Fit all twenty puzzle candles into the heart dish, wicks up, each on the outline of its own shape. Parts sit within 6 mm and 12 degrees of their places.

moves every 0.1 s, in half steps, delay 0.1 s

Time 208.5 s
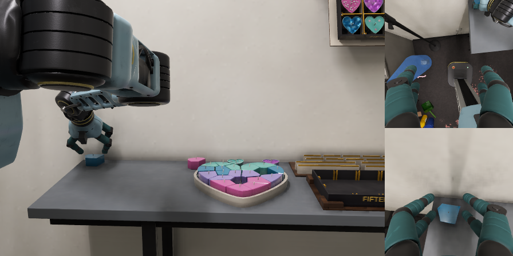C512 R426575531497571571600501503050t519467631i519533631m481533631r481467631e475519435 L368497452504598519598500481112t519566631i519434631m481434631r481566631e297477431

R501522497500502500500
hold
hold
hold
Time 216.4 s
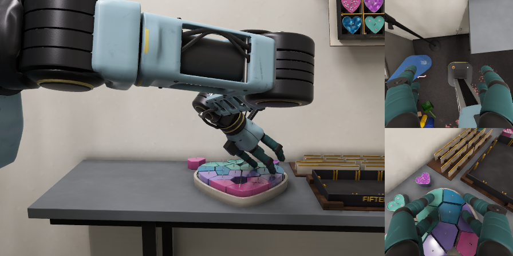C512 R538573487558571541557501418050t519467631i519533631m481532631r481473632e526513394 L368497452503598519598500481112t519566631i519434631m481434631r481566631e297477431

Rr500494499
Rr500490499
Rr500489499
Rm500504500r500488499
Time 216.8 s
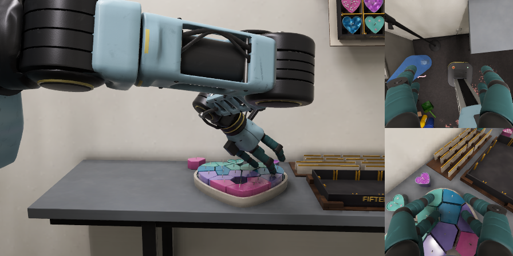C512 R539573487558571541557501418050t519467631i519533631m481532631r481473631e526513394 L368497452503598519598500481112t519566631i519434631m481434631r481566631e297477431

Rr500490500
Rm500503500r500497500
Rr500501501
Rr500503501
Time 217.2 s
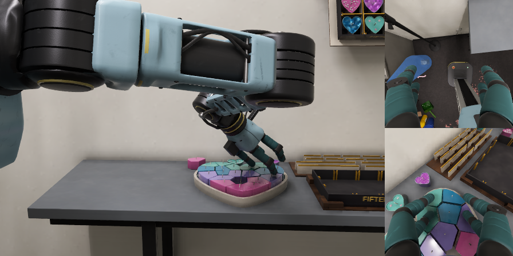C512 R539573487558571541557501418050t519467631i519533631m481535631r481463631e526513394 L368497452503598519598500480112t519566631i519434631m481434631r481566631e297477431

Rr500504501
Rr500502500
hold
Rr500500499
Rr500499500
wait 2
R497488499r500499500
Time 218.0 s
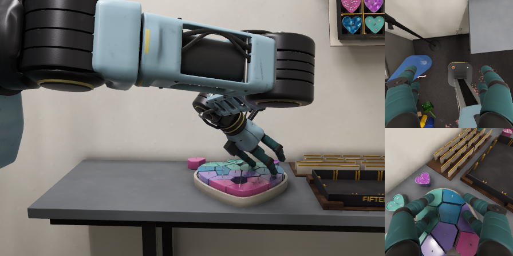C512 R539573487558571541557501418050t519467631i519533631m481535631r481465631e526513394 L368497452503598519598500481112t519566631i519434631m481434631r481566631e297477431

R497476499
R497464499
R495458503500498500500
R477460516498490504500
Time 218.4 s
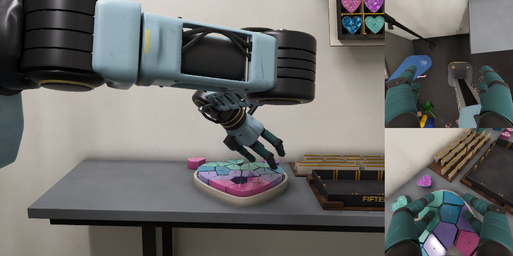C512 R538570487558571541557501418050t519467631i519533631m481535631r481465631e526512393 L368497452503598519598500481112t519566631i519434631m481434631r481566631e297477431

R455466537494480506500
R425474565492466510500
R401482587488456515500e469492568
R386490601486450516500
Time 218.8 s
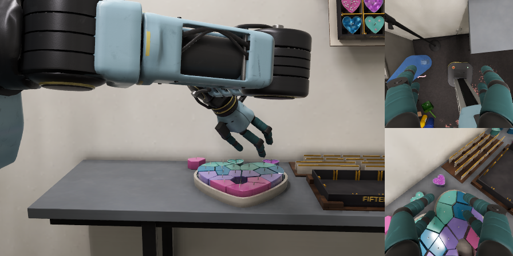C512 R532565493551574544565501424050t519467631i519533631m481535631r481465631e525511397 L368497452503598519598500481112t519566631i519434631m481434631r481566631e297477431

R379494605483446515500
R376502607482446513500
R380512603484448512500
R401532583486456508500
